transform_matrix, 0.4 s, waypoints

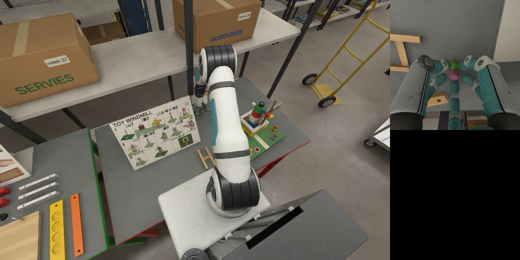R 621 -197 51, 0 0 -100, 85 52 0, 31, tips 0 -23 146, 23 -7 146, 14 19 146, -14 19 146, -22 -7 146. Base. Camera 6 153 888, 49 -25 -83, -46 -89 0
matrix: -0.524 0.852 0.000 0.621 0.852 0.524 -0.003 -0.197 -0.003 -0.001 -1.000 0.051; gripper: 0.031; thumb: 0.000 -0.023 0.146; index: 0.023 -0.007 0.146; middle: 0.014 0.019 0.146; ring: -0.014 0.019 0.146; little: -0.022 -0.007 0.146
base: 0.000 0.000 0.000

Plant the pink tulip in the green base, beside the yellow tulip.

matrix: -0.524 0.852 0.002 0.621 0.852 0.524 -0.004 -0.198 -0.005 0.000 -1.000 0.046; gripper: 0.027; thumb: 0.000 -0.021 0.146; index: 0.020 -0.007 0.146; middle: 0.012 0.017 0.146; ring: -0.012 0.017 0.146; little: -0.019 -0.006 0.147
